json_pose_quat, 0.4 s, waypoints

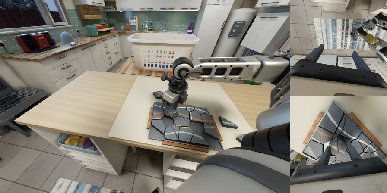R 325 -303 66, 0 0 -100, 22 -97 0, 52. L 289 341 115, 1 -1 -100, -77 -64 0, 92. Base. Head -29 40. Camera 114 -42 412, 67 -38 -64, -49 -87 0
{"right": {"position": [0.325, -0.303, 0.066], "rotation": [0.001, 0.994, 0.113, 0.001], "gripper": 0.052}, "left": {"position": [0.289, 0.341, 0.115], "rotation": [0.001, 0.905, -0.424, 0.005], "gripper": 0.092}, "base": [0.000, 0.000, 0.000], "head": [-0.512, 0.699]}

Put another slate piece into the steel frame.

{"right": {"position": [0.303, -0.272, 0.064], "rotation": [0.002, 0.997, -0.078, 0.000], "gripper": 0.042}, "left": {"rotation": [0.003, 0.902, -0.431, 0.002]}}
